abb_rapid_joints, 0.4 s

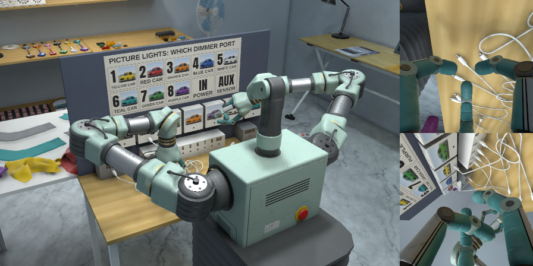R joints 127 62 -120 126 -97 33 67, 505 -160 250, 53 63 -56, -84 33 -43, 29, tips 0 29 103, 16 10 147, -17 9 146. L joints 103 32 -98 121 -112 101 87, 401 113 107, 0 1 -100, 86 51 0, 28, tips 0 22 133, 20 -11 132, -19 -11 133. Torso joints 280. Base. Camera -667 623 924, 76 -45 -47, -51 -86 0
T_ROB_R: MoveAbsJ [127.1,62.2,-120.3,125.5,-97.0,32.9,66.9], vmax, fine, tool0;
T_ROB_R: g_MoveTo 28.6;
T_ROB_R: Set_thumb [0.0,28.5,102.6];
T_ROB_R: Set_index [16.4,9.6,146.6];
T_ROB_R: Set_middle [-16.9,9.4,146.4];
T_ROB_L: MoveAbsJ [102.9,32.4,-98.3,121.4,-112.4,100.6,87.3], vmax, fine, tool0;
T_ROB_L: g_MoveTo 28.2;
T_ROB_L: Set_thumb [0.0,22.0,133.0];
T_ROB_L: Set_index [19.6,-11.2,132.4];
T_ROB_L: Set_middle [-19.1,-10.5,132.6];
Set_torso [280.2];
Set_base [0.0,0.0,0.0];

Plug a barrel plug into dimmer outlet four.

T_ROB_R: MoveAbsJ [126.9,62.2,-120.4,125.7,-97.5,32.6,67.4], vmax, fine, tool0;
T_ROB_R: g_MoveTo 28.7;
T_ROB_R: Set_thumb [0.0,28.4,102.7];
T_ROB_R: Set_index [16.8,10.0,146.8];
T_ROB_R: Set_middle [-17.0,9.6,146.3];
T_ROB_L: MoveAbsJ [92.3,26.0,-101.6,122.1,-123.2,96.2,105.6], vmax, fine, tool0;
T_ROB_L: g_MoveTo 27.9;
T_ROB_L: Set_thumb [0.0,21.9,133.0];
T_ROB_L: Set_index [18.8,-10.6,132.3];
T_ROB_L: Set_middle [-18.9,-10.5,132.3];
Set_torso [282.4];
Set_base [0.1,0.0,0.0];
